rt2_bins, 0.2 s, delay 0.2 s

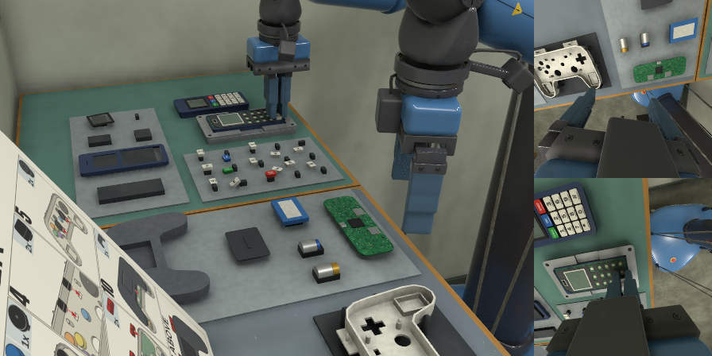R 344 -273 30, 1 0 -100, -92 38 -1, 9. L 494 116 110, 0 0 -100, -71 -71 0, 94. Camera 959 420 448, -56 -65 -51, -76 65 1

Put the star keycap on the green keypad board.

0 129 129 131 127 129 128 214 128 128 128 128 128 128 0
